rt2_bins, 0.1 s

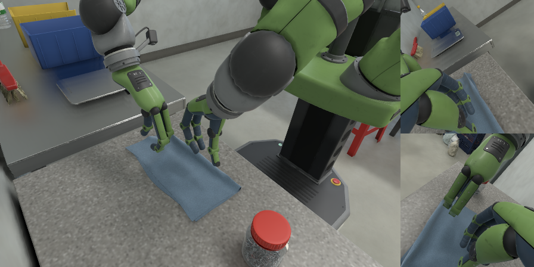R 701 -21 877, 0 -5 -100, -3 100 -5, 37, tips 15 15 147, 23 67 144, 6 66 144. L 635 91 877, -1 5 -100, -2 100 5, 37, tips 15 -15 147, 23 -66 144, 6 -67 144. Camera 897 365 1238, -51 -58 -64, -78 63 4

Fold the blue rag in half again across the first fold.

0 128 133 124 128 128 128 175 128 128 128 128 128 128 128 128 128 128 123 125 128 128 128 176 128 128 128 128 128 128 128 128 128
